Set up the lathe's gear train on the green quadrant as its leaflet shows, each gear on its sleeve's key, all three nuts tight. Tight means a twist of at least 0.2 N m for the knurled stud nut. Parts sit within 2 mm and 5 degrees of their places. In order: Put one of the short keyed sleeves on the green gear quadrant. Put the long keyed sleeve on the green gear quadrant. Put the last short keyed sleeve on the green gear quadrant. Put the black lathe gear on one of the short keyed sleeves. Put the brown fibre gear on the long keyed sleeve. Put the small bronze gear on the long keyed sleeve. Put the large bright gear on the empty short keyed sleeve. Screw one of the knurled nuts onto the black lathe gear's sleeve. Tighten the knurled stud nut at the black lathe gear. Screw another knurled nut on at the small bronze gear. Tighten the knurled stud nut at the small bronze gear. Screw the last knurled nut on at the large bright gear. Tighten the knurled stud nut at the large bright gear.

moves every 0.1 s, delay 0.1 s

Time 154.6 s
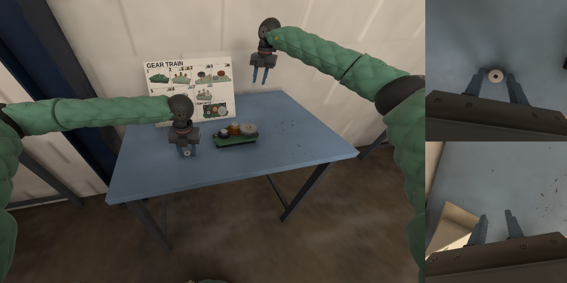C543 R558583449502600494590496456035e630548346 L480618360498600498600502495041e350562337

L500499499500500500470
L500498499
L500493499
L500486500
L501474500
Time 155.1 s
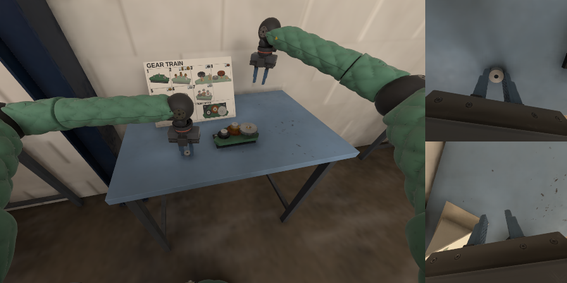C543 R558583449502600494590496456035e630548346 L480616360498600498600502495027e350562337

L505465500500498500500
L518465505500491500500
Re492503506 L533470510500483500500e533487527
Re492504505 L542480514500478500500e542490531
L546487516500476500500
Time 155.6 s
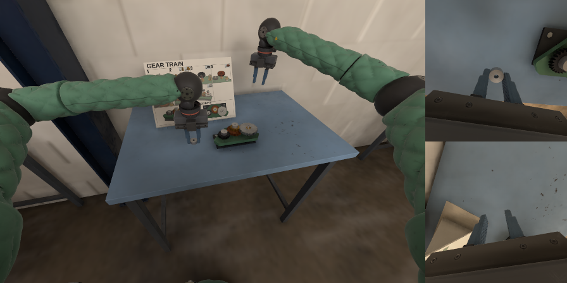C543 R558583449502600494590496456035e630549346 L490601365498600498599502513027e357555343

L547490516500475500500
L546488516501475500500
L546490517501475500500
L546490518501475500500
L547489517501475499500e547494519
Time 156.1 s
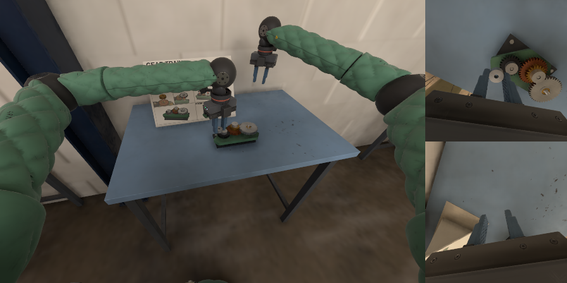C543 R558582449502600494590496456035e630548345 L515595377499600497582503557027e382550357

L546489516501476499500
L546489516501475500500
L544492515501476500500
L535496512501481499500
L524501509501486499500
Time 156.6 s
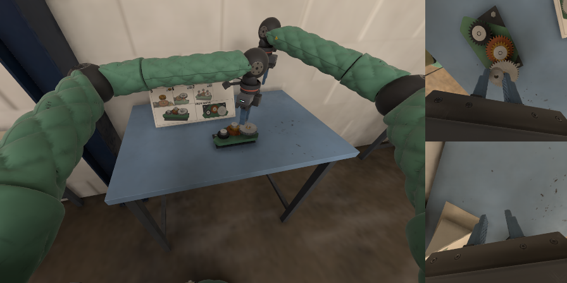C543 R557583449502600494590496456035e629548345 L537591388500600497549503587027e407547366

L511506505500492499500
L503509501
L499507500
L499503499e504504501
L499500499e503501500
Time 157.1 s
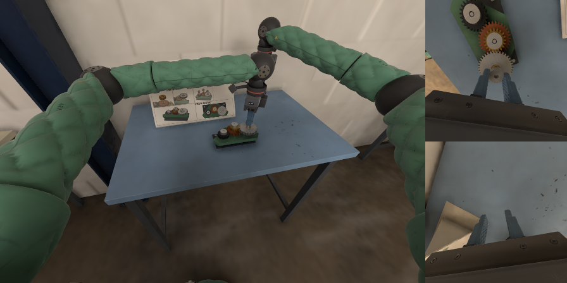C543 R557583449502600494590496456035e629548345 L541595391501600497540502591027e413549367

hold
hold
hold
hold
hold
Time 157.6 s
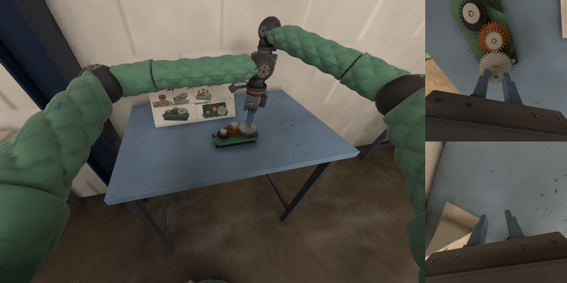C543 R557582449502600494590496456035e629548345 L541595391501600497540502591027e413548367

L498499498
hold
L498498499
hold
hold
hold
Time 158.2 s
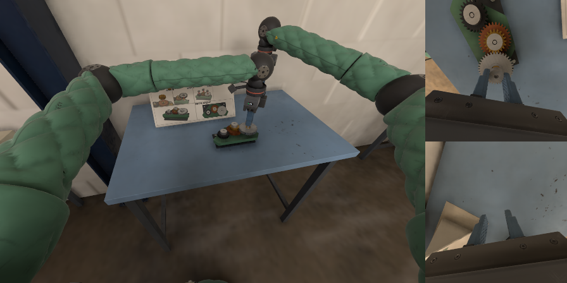C543 R557582449502600494590496456035e629548345 L541595391501600497540502591027e413548367

L499499498
L499500498
L499501499
L499502499
L498503498
L498503498
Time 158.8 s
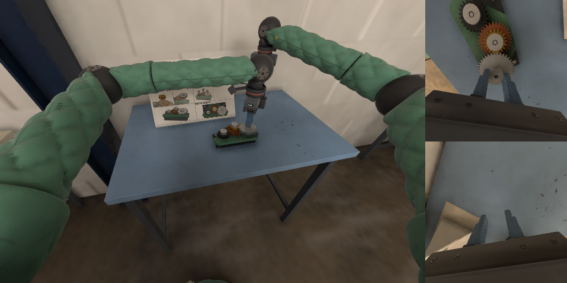C543 R557582449502600494590496456035e629548345 L541596391501600497540502591027e412549367

L498503499
L499504499
hold
L498504498500501501500
L498500498
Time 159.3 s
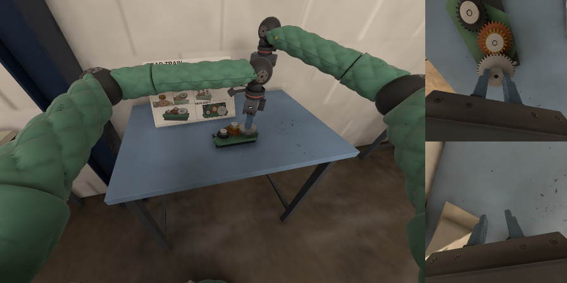C543 R557582449502600494590496456035e629548345 L541598391501600497541502591027e412550367

hold
hold
L498500498500522501500
L498500498500544501500
L498500498500552500500e502505501
L498499498500553500500
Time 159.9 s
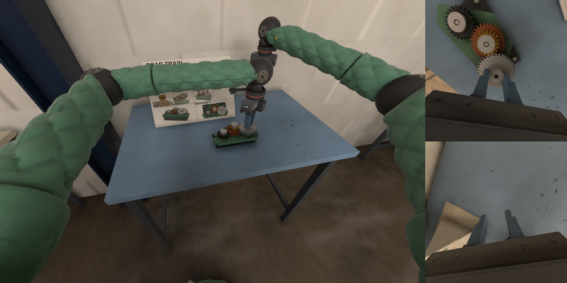C543 R557582449502600494590496456035e629548345 L542598389500600498568502573027e412551367

L498499498500555500500
Re492504505 L498499498500554500500e502505500
L498499498500553500500
L498499498500554501500
L498500499500555501500e503506501
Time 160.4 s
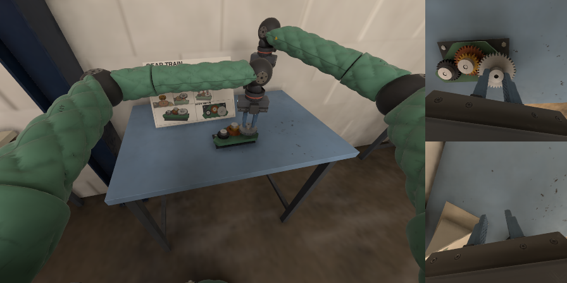C543 R557583449502600494590496456035e629547345 L544599382498600499599502483027e412551367

L498500499500555500500
L498500499500554500500e503504501
L498500499500553501500
L498500499500553501500
L499499499500553501500e503505501
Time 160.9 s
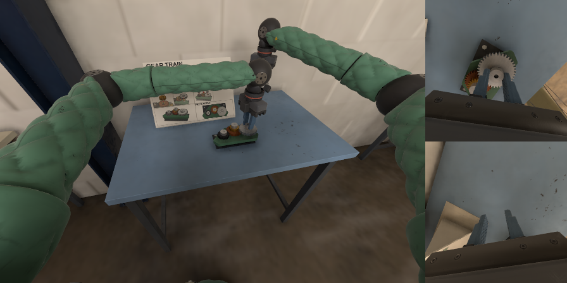C543 R557583449502600494590496456035e629548345 L539599378498600501537502407027e412552367

L499499499500553500500
L499499499500553500500e504504502
L499499499500554500500
L500499499500553500500
L500499499500553501500e504504502
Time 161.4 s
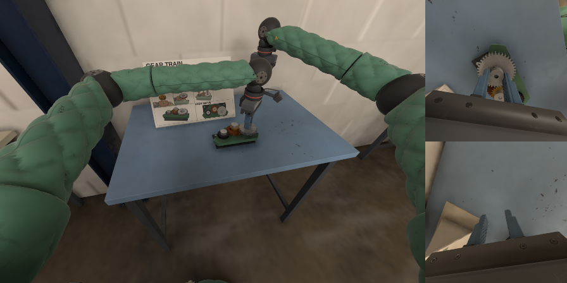C543 R557583449502600494590496456035e629547345 L532599380500600503441502419027e412552367

L500500499500554500500
L500500499500553500500e504503501
L499500499500554501500
L500500499500554500500
L500500499500553500500
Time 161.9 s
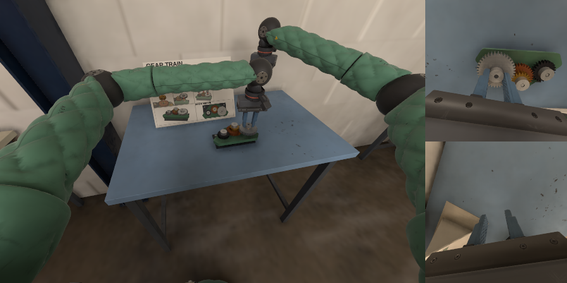C543 R557583449502600494590496456035e629547345 L530599386502600502400502507027e412552367

L500500499500553501500e504503501
L500500499500553501500
L500500499500541500500
L499499499500524500514
L499499499500510500508
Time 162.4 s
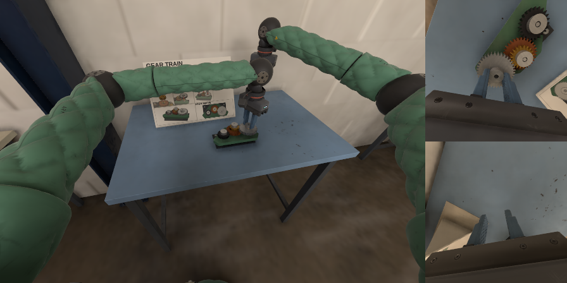C543 R557583449502600494590496456035e629547345 L534599391502600499445502584027e413553368

L499499499500500500500
L499499498500483500500e502502501
L498498498500462500500
L498498498500449500500
L498497499500446500500e502503501
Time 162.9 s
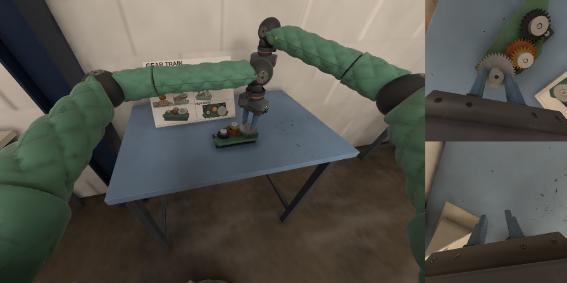C543 R557583449502600494590496456035e629547345 L533599390502600500431502573035e413552367

L499498499501446500500
L499498499501446500500e502502501
L499499498500446500500
L499498499500446500500e502503501
L499498499500447500500
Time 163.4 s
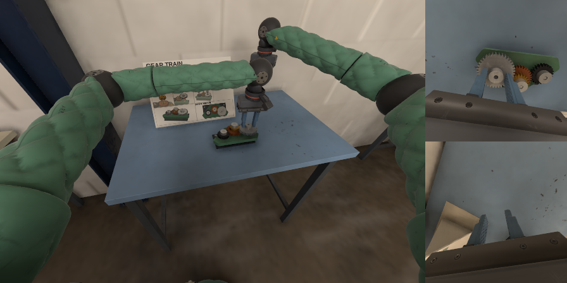C543 R557583449502600494590496456035e629547345 L530599384501600502402501480035e412552367

L499498499500447500500e502503501
L499499499500446500500
L499498499501446500500
L499499498501447500500e503503501
L499498498500445500500
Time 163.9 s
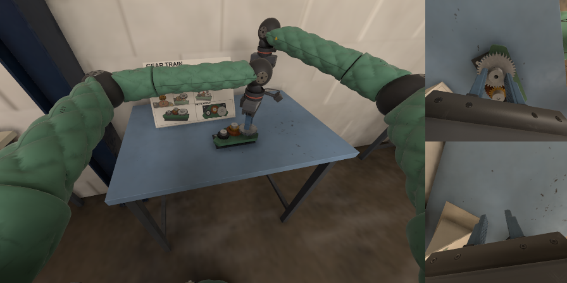C543 R557583449502600494590496456035e630547345 L534599378499600502464502407035e412552367

Re492504505 L499498499500446500500e502502500
L499499499500447500500
L499498499500447500500
L499498499500446500500e502503501
Re492506505 L499499499501445500500
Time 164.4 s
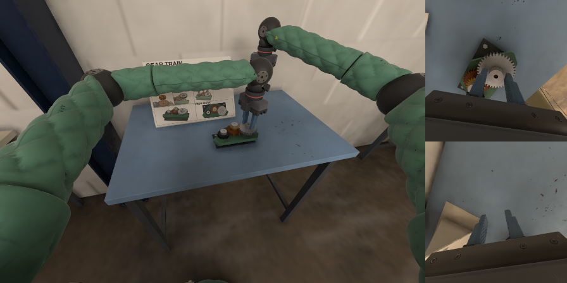C543 R557583449502600494590496456035e629547345 L541598379497600500560502420035e412551367

L500499499501446500500e502503501
L500500499500447499500
Re492502505 L499497499500446499500e502501500
L498499498500447500500
L499498499500447500500
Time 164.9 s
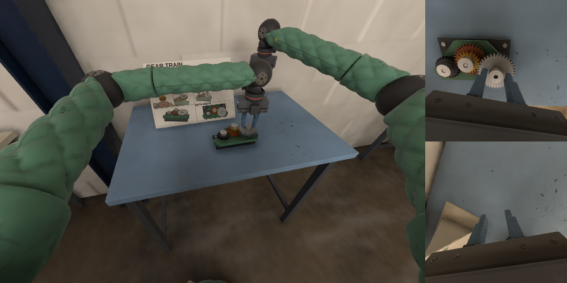C543 R557584449502600494590496456035e629548345 L544599385498600498599502510035e412551367

L500498500501446500500e504503501
Re492505505 L499499499501446500500
L499499499500453500465e501500500
L499501499500476500500
L499498499500501500500
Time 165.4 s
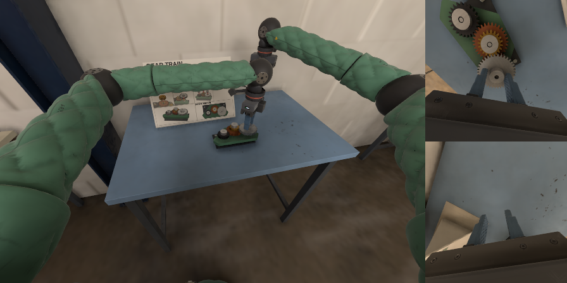C543 R557582449502600494590496456035e629547345 L541598391500600497548502588028e412549368

L498497499500528500500
L498496499500547500500
L498496499500554500500e502505501
L499496499500554500500e503504501
Re493501504 L499496499500554500500e503503501
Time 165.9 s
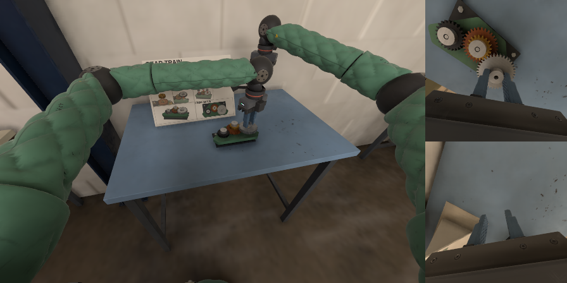C543 R557582449502600494590496456035e629547345 L543599388499600498585502552027e412550367

L499496499500554500500e504505501
Re492506505 L499496499500555500500e503504500
L499496499500555500500e502504501
L499496499500554500500e503504500
L499496499500553500500e503504501
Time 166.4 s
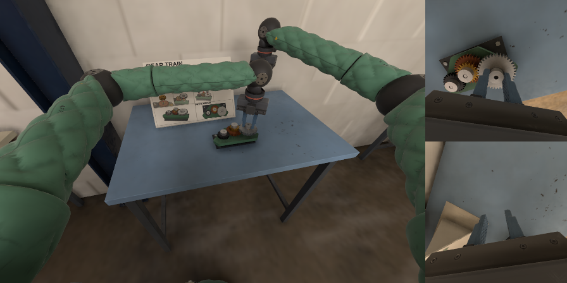C543 R557584449502600494590496456035e629548345 L543600381497600500589502455027e412552367

Re492502505 L499496499500554500500e504504501
L499496499500553500500e505504501
L499496499500554500500e504505501
L499496499500554500500e504504501
L499496499500554500500e504504502
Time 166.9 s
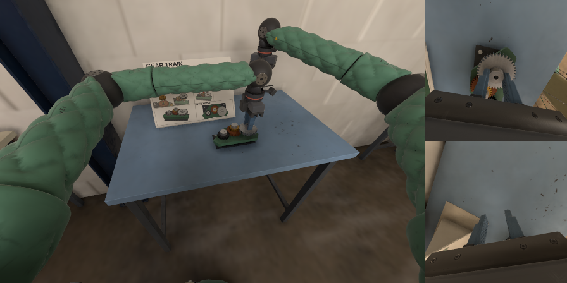C543 R557583449502600494590496456035e630547345 L537600377498600502509502400027e412552367

L499496499500554500500e504504501
L499496498500553501500e504504501
L499496498500555501500e504504501
L499496498500554500500e504504501
L499496498499553500500e503502502
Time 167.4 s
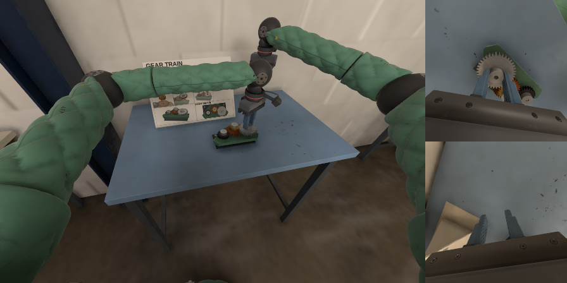C543 R557583449502600494590496456035e630547345 L531599381500600503420502440027e412552367

L499496498499554500500e505503501
L499496498500553500500e504504501
L499496498500554500500e504504501
L499496498500554500500e504504501
L499496498500553500500e504504501
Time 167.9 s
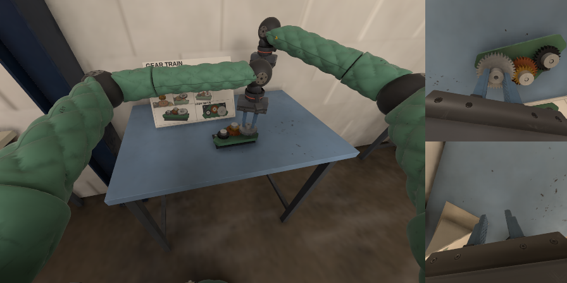C543 R557583449502600494590496456035e630547345 L531600388502600501407502536027e412552367

L499497498500553500500e504504501
L498497498500535500500
L498496498500514500500
hold
hold
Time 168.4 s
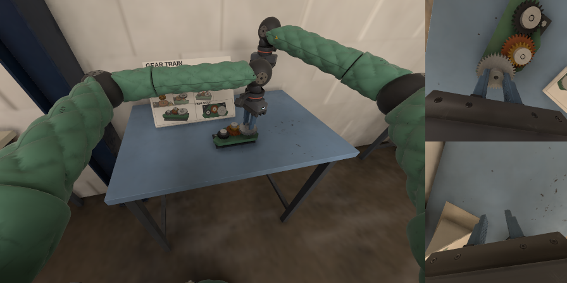C543 R557583449502600494590496456035e629547345 L534599391503600499454502589027e412552367

L499498499500500500500
hold
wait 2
L498498499500499500515
L498497498500498500508
L498496498500493501500
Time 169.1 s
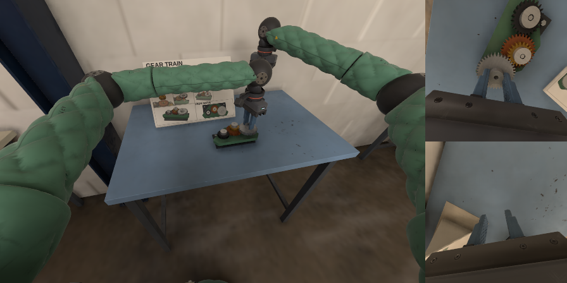C543 R557583449502600494590496456035e629547345 L534599391503600499454502589027e412552367

L499496499500475501500
L500498499500456500500
L499500499500448500500e502504501
L499500499500446500500
L499498499501446500500
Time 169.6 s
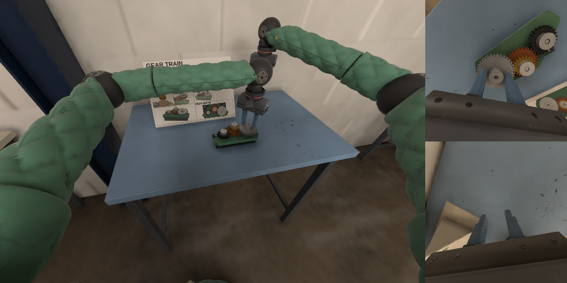C543 R557583449502600494590496456035e629547345 L531599389502600500414502551035e413552367

L499499499501446500500e502504501
L499498499500446500500
L499498499500446500500e503503502
L500498499500446500500
L500498499500446500500e503502502
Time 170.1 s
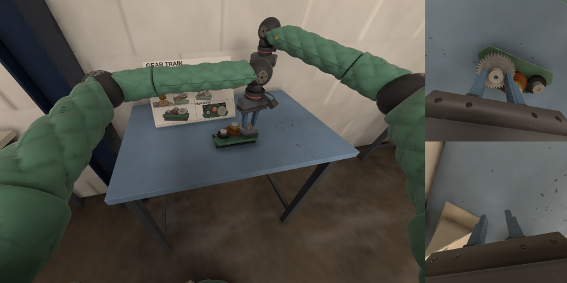C543 R557583449502600494590496456035e629547345 L530599382500600502411501454035e413552367

L499499499500447500500
L499498499501446500500
L499499499501447500500e502504501
L499498499500446500500
L498498499500445500500e502503501
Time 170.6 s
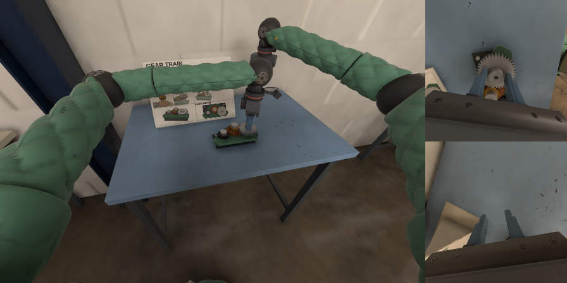C543 R557583449502600494590496456035e630547345 L536599378498600502492502400035e413552367

L499499499500447500500
L499498499501446500500e502501500
L499499499500446500500
L499498499500446499500e500504500
L499499499500446499500
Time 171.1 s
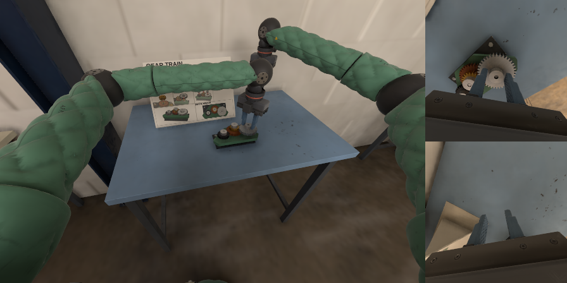C543 R557583449502600494590496456035e630547345 L542599380497600500581503441035e413551367

L499498499501447500500e503503501
L499498499500447500500
Re492502505 L499498499500446500500e503501501
L499500499500447500500
L499498499501446500500
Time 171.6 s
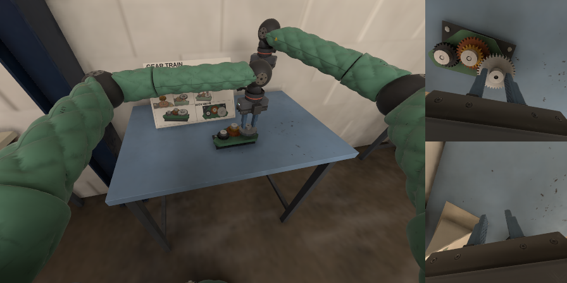C543 R557584449502600494590496456035e630547345 L544600387498600497593502537035e412552367

Re492504505 L499498498500446500465e502502500
L499499498500461500500
L499500499
L499499499500513500500
L499498499500538499500
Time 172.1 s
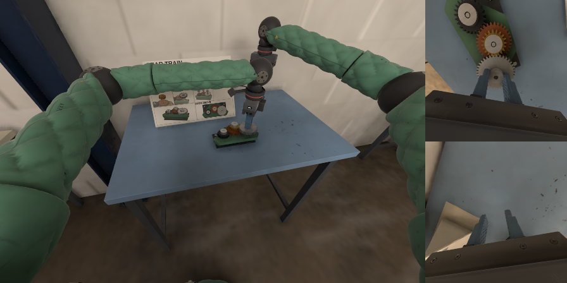C543 R557582449502600494590496456035e630546345 L540599391500600497542502591027e412549367

L499498499500551499500e502506501
Re493506504 L499498499500553500500
L499498499500554500500e503504501
L499497499500554500500
L499497498500555500500
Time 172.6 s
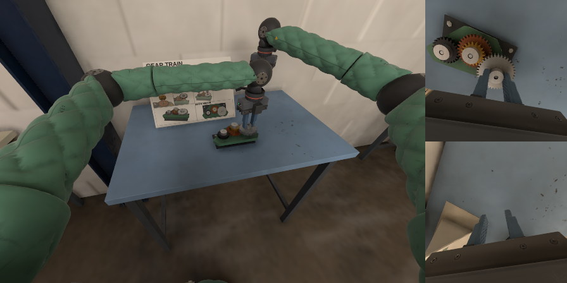C543 R557583449502600494590496456035e630547345 L544600386498600498596502527027e412552367

L499497498500553500500e503504501
L499497498500553500500
Re492503505 L499497499500554500500e503503500
L499497499500553500500
L499497499500554500500
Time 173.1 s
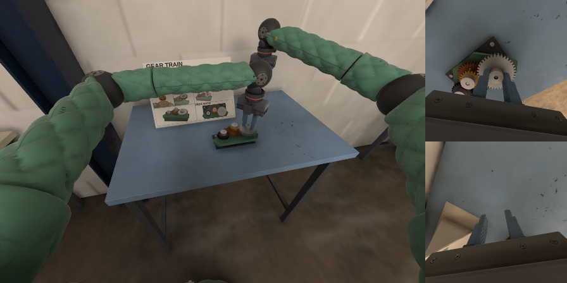C543 R557584449502600494590496456035e630547345 L542600379497600500573502432027e412552367

L499497499500554500500e503504501
L499497499500554500500
L499497499500554500500
L499497499500553500500e503503501
L499497499500554500500
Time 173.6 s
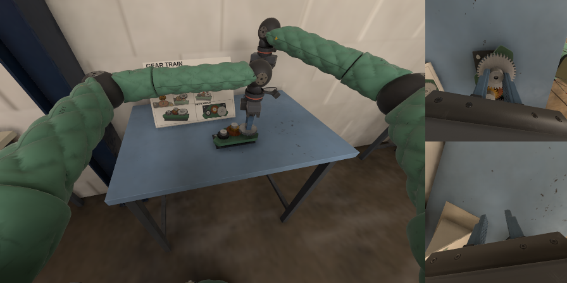C543 R557583449502600494590496456035e630547345 L535600378499600503481502402027e412553367

L499497499500554501500
L498497499500553501500e503502502
L499498499500554500500
L499498499500555500500
L499498499500554500500e504503501
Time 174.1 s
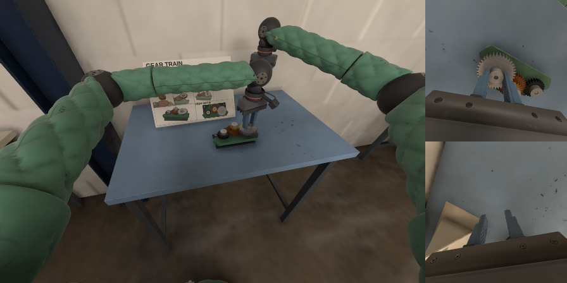C543 R557583449502600494590496456035e629547345 L530599383501600503407502464027e412552367

L499498499500554500500
L499498499500554501500
L499497499500554501500e504503501
L499497499500555500500
L499497499500547500500
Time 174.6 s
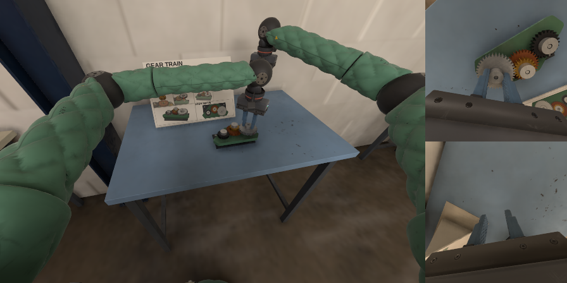C543 R557583449502600494590496456035e630547345 L532599389502600500420502560026e412552367

L499497499500527500500
hold
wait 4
L500496499
L500495499
hold
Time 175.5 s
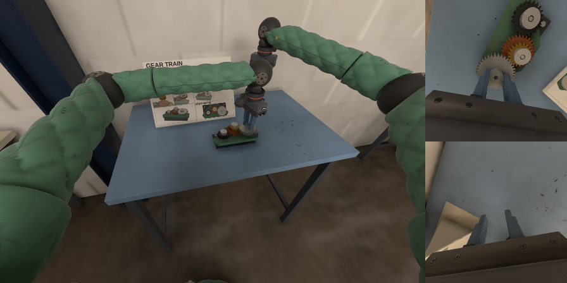C543 R557583449502600494590496456035e630547345 L534599391502600499453502589026e413553367

hold
L499498499
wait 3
L499497499500499500514
L499496499500494500508
L499495499500475500500
L500497499500456500500
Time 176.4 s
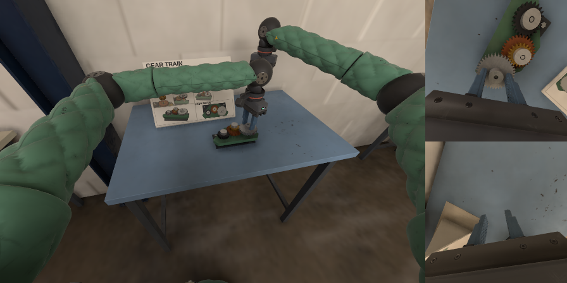C543 R557583449502600494590496456035e630547345 L534599391502600499450502587041e413553367

L500499499500449500500e503502501
L499499499501447500500
L499498499501447500500
L499498498500446499500
L499499499500446500500e502503501
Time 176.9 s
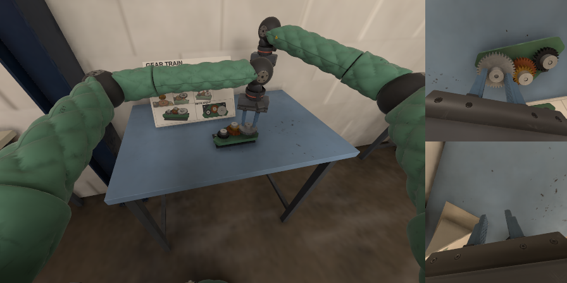C543 R557582449502600494590496456035e629547345 L530598386502600502401501513034e413552367

L499499499500447500500
L500498499500446500500
L499499499500445500500
L499498499500445500500e503501501
L499498499501446500500
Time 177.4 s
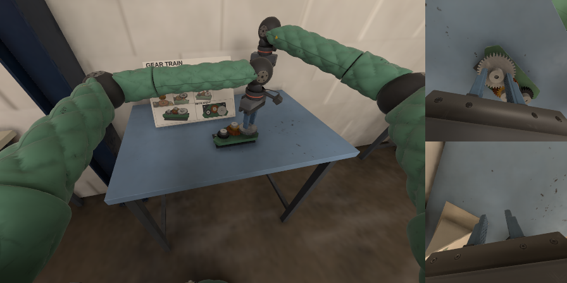C543 R557582449502600494590496456035e629547345 L532598380500600502437502422034e413553367

L499498499501446500500
L499499498500446500500
L499499499500447500500e503503501
L499498499500446500500
L499498499500446500500
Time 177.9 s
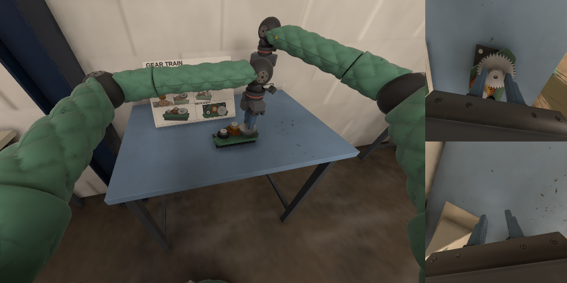C543 R557582449502600494590496456035e630547345 L539599378497600501532502405034e413552367

L499498499500447499500e502503501
L499498499501447499500
L499498499500447500500
L499499499500447500500
L499498499500446500500e503502501
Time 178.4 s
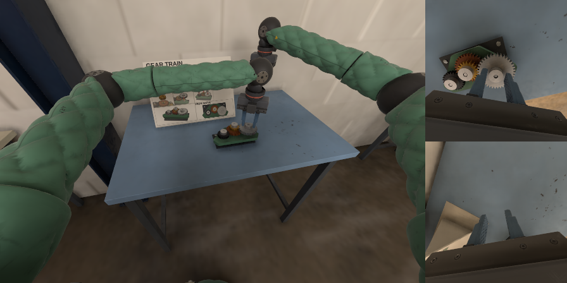C543 R557583449502600494590496456035e630547345 L544598383497600499597502477034e413552367

L499498499500446500500
L499498499500445500500
L499499498501447500500
L499498499501447500466e502501501
L499499499500462499500
